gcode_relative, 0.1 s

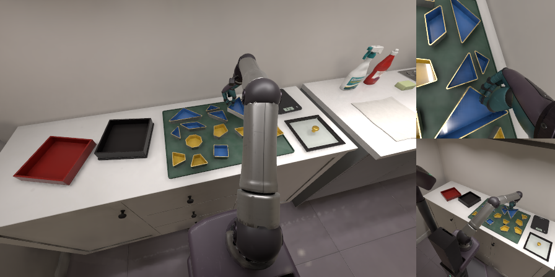R 687 -155 74, -24 -22 -95, 71 63 -32, 0, tips 15 39 124, 24 53 125, 6 52 125, -10 40 62, -21 40 56. Base. Camera 18 134 652, 62 -15 -77, -23 -97 0

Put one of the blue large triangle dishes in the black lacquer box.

G91 G1 X-5.5 Y26.0 Z3.2 A0.0 B0.2 C-4.8 S0.0
M100 (ring) 0.0 0.0 -1.3
